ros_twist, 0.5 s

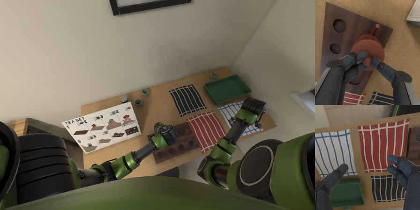R 392 -492 1002, 0 0 -100, -31 95 0, 77, tips 0 -48 145, 12 47 147, -12 47 147. L 321 -11 888, 0 0 -100, 82 58 0, 4, tips 0 13 145, 12 -9 146, -12 -6 146. Base. Camera 98 0 1715, 48 1 -87, 2 -100 0

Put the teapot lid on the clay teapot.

right_twist: {linear: {x: 0.000, y: 0.000, z: 0.000}, angular: {x: 0.00, y: 0.00, z: 0.00}}
right_gripper: {position: 0.077}
right_thumb: {thumb_x: 0.000, thumb_y: 0.000, thumb_z: 0.000}
right_index: {index_x: 0.000, index_y: 0.000, index_z: 0.000}
right_middle: {middle_x: 0.000, middle_y: 0.000, middle_z: 0.000}
left_twist: {linear: {x: 0.000, y: 0.003, z: -0.006}, angular: {x: 0.00, y: 0.00, z: 0.00}}
left_gripper: {position: 0.000}
left_thumb: {thumb_x: 0.000, thumb_y: 0.000, thumb_z: 0.000}
left_index: {index_x: 0.000, index_y: 0.000, index_z: 0.000}
left_middle: {middle_x: 0.000, middle_y: 0.000, middle_z: 0.000}
cmd_vel: {linear: {x: 0.000, y: 0.000}, angular: {z: 0.000}}
